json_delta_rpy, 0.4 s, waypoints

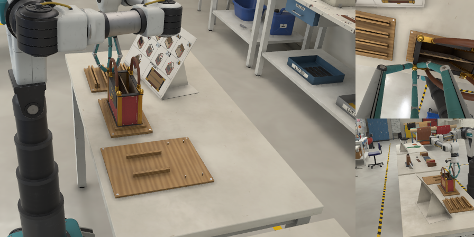R 338 228 160, 0 0 -100, -45 -90 0, 13, tips 0 -14 198, 12 6 199, -10 6 198. Base. Camera -138 -1256 909, 41 75 -53, 90 -43 8

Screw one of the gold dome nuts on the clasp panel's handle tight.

{"arm": {"position": {"x": 0.4, "y": -0.1, "z": 0.2}, "rotation": {"roll": -0.1, "pitch": -0.4, "yaw": -12.2}, "grip": 0.10, "thumb": {"thumb_x": 0.0, "thumb_y": -2.8, "thumb_z": -0.1}, "index": {"index_x": 2.2, "index_y": 1.0, "index_z": 0.0}, "middle": {"middle_x": -1.2, "middle_y": 1.1, "middle_z": 0.0}}, "base": {"forward": 0.0, "left": -0.1, "turn_left": 0.0}}
